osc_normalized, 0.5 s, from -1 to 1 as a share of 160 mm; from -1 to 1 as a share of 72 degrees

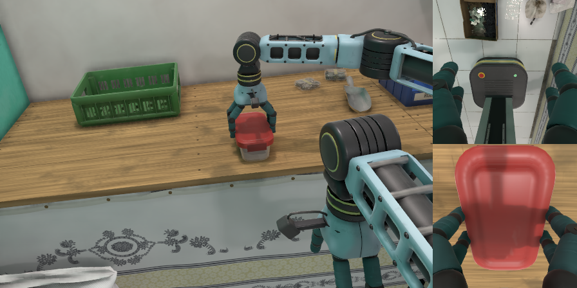R 456 -600 64, 0 -1 -100, 100 2 0, 91, tips 19 -53 131, 19 54 132, -19 54 132, -19 -53 132. L 409 -45 120, 0 0 -100, 0 -100 0, 112, tips 19 66 131, 19 -66 131, -19 -66 131, -19 66 131. Camera 571 305 581, -1 -85 -52, -99 7 -9

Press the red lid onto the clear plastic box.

[0.000, 0.003, 0.044, 0.000, 0.000, 0.000, -0.35, 0.000, 0.000, 0.000, 0.000, 0.000, 0.000, 0.000, 0.000, 0.000, 0.000, 0.000, 0.000, 0.002, -0.002, -0.001, 0.000, 0.000, 0.000, -1.00, 0.000, 0.000, 0.000, 0.000, 0.000, 0.000, 0.000, 0.000, 0.000, 0.000, 0.000, 0.000]
